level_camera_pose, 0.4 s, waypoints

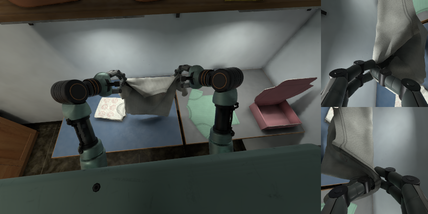R 81 435 407, -52 60 61, -7 -74 67, 0, tips 0 -2 141, 12 7 145, -12 8 145. L -170 435 381, 38 59 71, 8 74 -66, 0, tips 0 3 142, 12 -6 145, -12 -7 145. Base. Camera 1630, 0 87 49, 100 0 0
R520609352448560561493426567000t500500500i500500500m500500500 L457609345538559571508574434000t500500500i500500500m500500500 B500500500

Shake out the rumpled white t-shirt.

R519607358447555565494421561000t500515491i500486493m500484493 L457609352536556575506579438000t500484491i500514493m500516492
